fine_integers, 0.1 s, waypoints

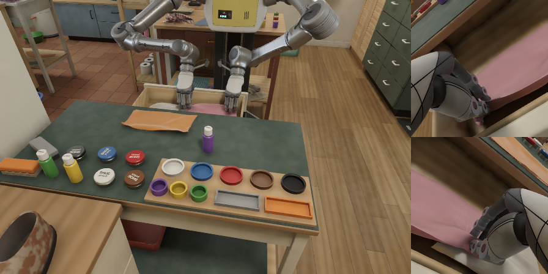R 488 -167 726, -1 2 -100, 100 -7 -1, 3, tips 17 43 133, 25 61 135, 6 63 135, -11 58 131. L 486 20 724, 0 -2 -100, -100 5 0, 0, tips 17 -42 136, 26 -56 136, 6 -56 136, -11 -52 132. Base. Camera 1506 62 1376, -77 -11 -63, -15 99 0
48826,-16720,72609,-22863,-21269,-157,262,1744,4297,13259,2476,6103,13463,644,6253,13478,-1131,5850,13116,48556,2000,72423,21555,-22682,266,0,1706,-4241,13563,2552,-5597,13614,616,-5636,13611,-1119,-5166,13161,0,0,0

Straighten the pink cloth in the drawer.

49008,-16685,73404,-22741,-21344,-344,94,1744,4906,13069,2415,5808,13333,636,6037,13396,-1132,5872,13113,48709,2047,73235,21455,-22634,304,0,1909,-5919,12995,2323,-4732,13311,585,-5162,13356,-1120,-5160,13162,0,80,1
